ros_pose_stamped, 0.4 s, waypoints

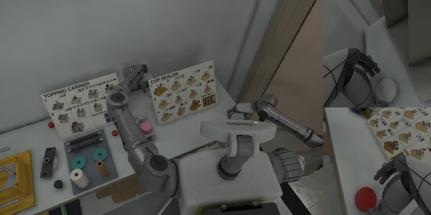R 511 -283 53, 1 1 -100, 49 87 1, 66, tips 12 10 134, 26 92 135, 7 92 135, -10 43 71. L 803 224 51, 0 -2 -100, -46 89 -2, 66, tips 12 -10 134, 25 -91 135, 7 -92 135, -11 -44 71. Base. Camera -190 231 1203, 59 -5 -81, -9 -100 -1
right_pose: {position: {x: 0.5106, y: -0.2827, z: 0.0527}, orientation: {x: 0.255, y: 0.967, z: 0.006, w: 0.003}}
right_gripper: {position: 0.0656}
right_thumb: {thumb_x: 0.0120, thumb_y: 0.0100, thumb_z: 0.1337}
right_index: {index_x: 0.0259, index_y: 0.0917, index_z: 0.1353}
right_middle: {middle_x: 0.0070, middle_y: 0.0918, middle_z: 0.1354}
right_ring: {ring_x: -0.0104, ring_y: 0.0432, ring_z: 0.0710}
left_pose: {position: {x: 0.8035, y: 0.2236, z: 0.0505}, orientation: {x: -0.238, y: 0.971, z: -0.008, w: 0.001}}
left_gripper: {position: 0.0655}
left_thumb: {thumb_x: 0.0119, thumb_y: -0.0099, thumb_z: 0.1337}
left_index: {index_x: 0.0253, index_y: -0.0914, index_z: 0.1354}
left_middle: {middle_x: 0.0071, middle_y: -0.0918, middle_z: 0.1352}
left_ring: {ring_x: -0.0106, ring_y: -0.0436, ring_z: 0.0711}
base: {forward: 0.0000, left: 0.0000, turn_left: 0.000}

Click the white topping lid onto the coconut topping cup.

right_pose: {position: {x: 0.5107, y: -0.2826, z: 0.0526}, orientation: {x: 0.255, y: 0.967, z: 0.006, w: 0.003}}
right_thumb: {thumb_x: 0.0116, thumb_y: 0.0097, thumb_z: 0.1336}
right_index: {index_x: 0.0259, index_y: 0.0910, index_z: 0.1353}
right_middle: {middle_x: 0.0069, middle_y: 0.0912, middle_z: 0.1354}
right_ring: {ring_x: -0.0104, ring_y: 0.0433, ring_z: 0.0707}
left_pose: {position: {x: 0.8035, y: 0.2229, z: 0.0434}, orientation: {x: -0.239, y: 0.971, z: -0.007, w: 0.001}}
left_thumb: {thumb_x: 0.0118, thumb_y: -0.0102, thumb_z: 0.1337}
left_index: {index_x: 0.0253, index_y: -0.0915, index_z: 0.1354}
left_middle: {middle_x: 0.0071, middle_y: -0.0919, middle_z: 0.1353}
left_ring: {ring_x: -0.0106, ring_y: -0.0436, ring_z: 0.0712}
base: {forward: 0.0001, left: -0.0001, turn_left: 0.000}
